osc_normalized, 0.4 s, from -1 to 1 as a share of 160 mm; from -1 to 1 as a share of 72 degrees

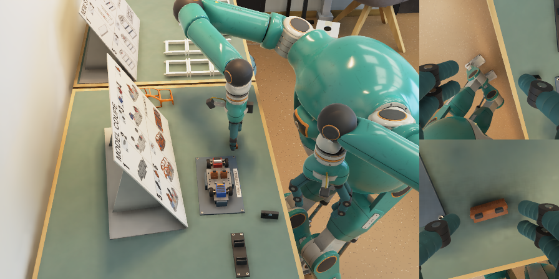R 344 -81 36, -2 -7 -100, -48 -88 8, 59, tips 0 -39 145, 12 37 146, -12 37 146. L 335 327 170, 0 0 -100, 79 -61 0, 60, tips 0 39 146, 12 -38 147, -12 -38 147. Base. Camera 827 895 1002, -28 -68 -67, -93 38 1

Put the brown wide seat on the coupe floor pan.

[0.002, 0.001, -0.049, 0.000, 0.000, 0.000, 0.09, 0.000, 0.035, 0.000, 0.000, -0.045, 0.000, 0.000, 0.027, 0.000, 0.000, 0.000, 0.000, 0.000, 0.000, 0.000, 0.04, 0.000, 0.000, 0.000, 0.000, 0.000, 0.000, 0.000, 0.000, 0.000, 0.000, 0.000, 0.000]
